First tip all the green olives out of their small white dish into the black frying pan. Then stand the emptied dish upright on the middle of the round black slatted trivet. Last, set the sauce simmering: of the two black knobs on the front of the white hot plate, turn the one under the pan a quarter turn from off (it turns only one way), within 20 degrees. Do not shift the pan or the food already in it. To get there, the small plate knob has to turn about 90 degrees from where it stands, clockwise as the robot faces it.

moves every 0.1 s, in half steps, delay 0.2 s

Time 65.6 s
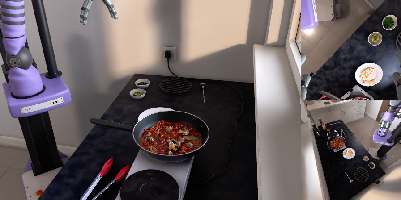C529 R440578585500600500587500549126t518426647i518574647m482574647r482426647e358526572

hold
R502506501500502500500t500506500i500494500m500494500r500506500
R509516504498506499500t500512500i500489500m500489500r500511500
R519534507494510500500i500489500m500489500r500511500
R526552513490516501500t500502501i500495501m500495501r500505501
R538568517487522499500t500512502i500480503m500480503r500520503
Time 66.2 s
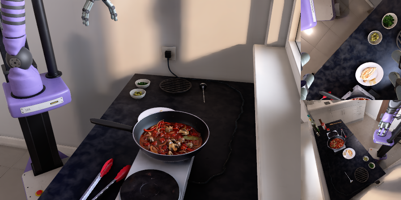C529 R443583586500600497590501544109t518437647i518563647m482563647r482437647e360526572

R544580515487526497500t500499500i500498500m500498500r500502500
R544586517485528498500t500500498
R543586521485528498500t500497498i500503498m500503498r500497498
R544586525485528498500t500513501i500482500m500482500r500518500
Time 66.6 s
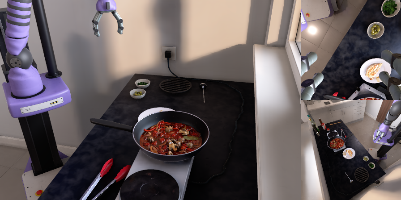C529 R452601589499599486597505524104t518438647i518558648m482558648r482442648e372529575

R546584523485528498500t500502500i500502499m500502499r500498499
R547584520485528498500t500498500i500506499m500506499r500494499
R546586518485528498500
R547590520487528497500
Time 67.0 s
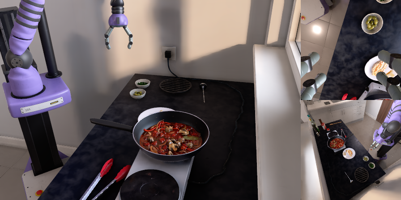C529 R461618594496597476600505504096t518443647i518554648m482554648r482446648e389537581

R545590521487528497500
R545590521485528498500
R545590521485526498500
R542588516487524497500
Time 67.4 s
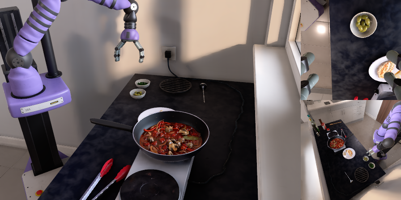C529 R473641599489593465598503479105t518439647i518560647m482560647r482440647e406551590

R534586509489520497500
R522578506493512498500
R512566505498506499500
R505548503
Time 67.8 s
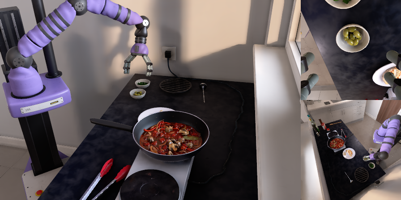C529 R479658600485591460594501467105t518439647i518560647m482560647r482440647e417567597

R501532502
R500516500
R500506500500500500500
hold
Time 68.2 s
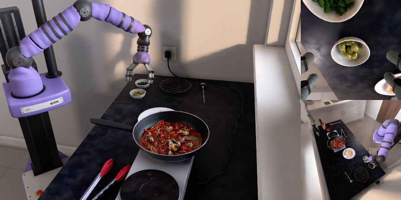C529 R480666601486591460594500466105t518439647i518560647m482560647r482440647e420572599

hold
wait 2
R497504497
R496512493
R495524489
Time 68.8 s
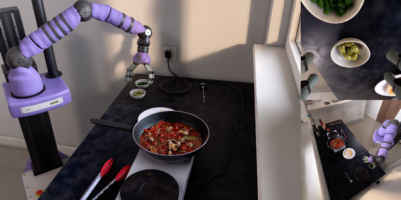C529 R480666601485591460594500466105t518439647i518560647m482560647r482440647e420572598

R494536485
R493542481
R490542478
R491536482
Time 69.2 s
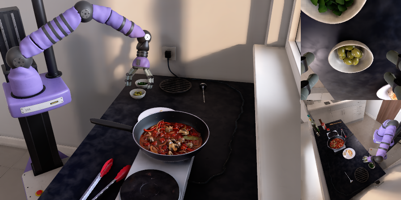C529 R478674597485591460594500466105t518439647i518560647m482560647r482440647e421574598

R494530487
R494520493
R495512497
hold
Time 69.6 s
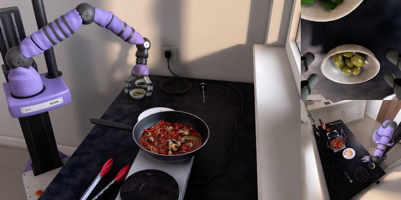C529 R477681594485591460594500465105t518439647i518560647m482560647r482440647e422575597

hold
hold
hold
hold
